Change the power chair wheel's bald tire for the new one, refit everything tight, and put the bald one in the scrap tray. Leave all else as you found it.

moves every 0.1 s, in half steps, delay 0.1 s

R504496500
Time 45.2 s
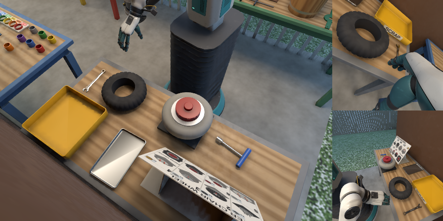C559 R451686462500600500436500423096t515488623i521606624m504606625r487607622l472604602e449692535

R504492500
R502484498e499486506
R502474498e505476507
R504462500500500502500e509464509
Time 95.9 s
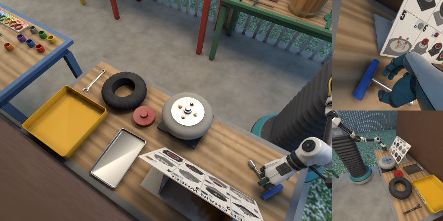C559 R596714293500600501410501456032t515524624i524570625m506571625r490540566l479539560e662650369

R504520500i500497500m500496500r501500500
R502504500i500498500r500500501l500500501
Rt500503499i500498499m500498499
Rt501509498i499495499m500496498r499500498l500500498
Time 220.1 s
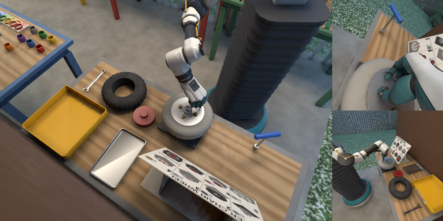C559 R524687368500600500574500432015t518524625i515564625m506544574r490540566l479539559e527636458

R460496520t497506499
R491494547
R529492547
R552496518
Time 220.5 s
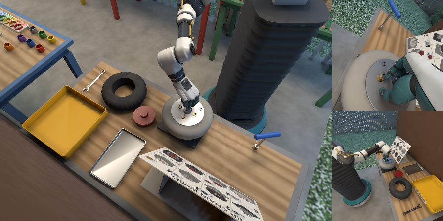C559 R521686373500600500574500432013t515530624i514571626m506544575r490540566l479539559e521631465

R548500483i501492499
R513496455
R475496453i500499500
R456496483
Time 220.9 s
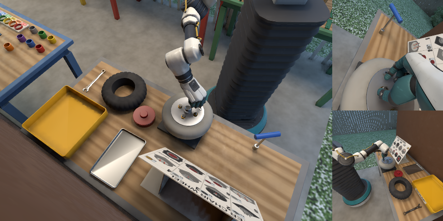C559 R524687368500600500574500432015t518523625i515563625m506544574r490540566l479539559e527636458

R458498519t496507499i500501500
R491498547
R529492549t500501500
R552494518t500499500
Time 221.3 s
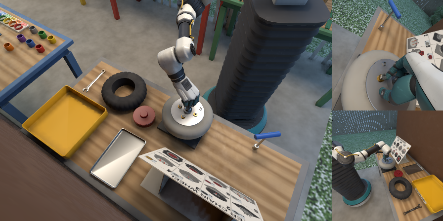C559 R522686374500600500574500432011t515530624i515569626m506544575r490540566l479539559e521631465

R550498481i501492499
R513496455t500499500i500497499
R471494455i500499500
R453494485t497503500
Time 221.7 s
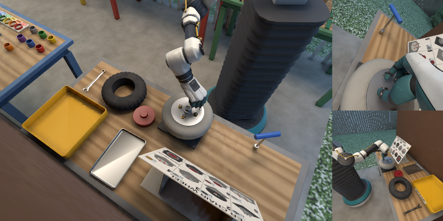C559 R523686367500600500574500432013t516526625i515564625m506544574r490540566l479539559e527636458

R459496522t496507499
R489496547
R527494545t500501500
R550496518
